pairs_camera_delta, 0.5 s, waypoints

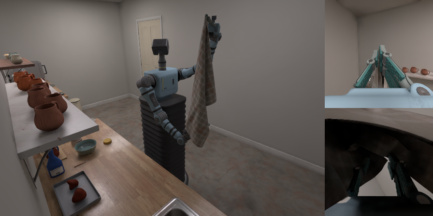R 276 92 1148, 56 -63 -54, 35 77 -54, 50. L 241 -472 921, -46 -2 -89, -88 -16 45, 2. Camera 1678, -4 -92 -39

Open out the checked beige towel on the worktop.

R: position x=+4 y=-2 z=-5 grip=-11 | L: position x=+0 y=+0 z=+0 rotation rx=+0.0 ry=-0.1 rz=+0.1 grip=-1
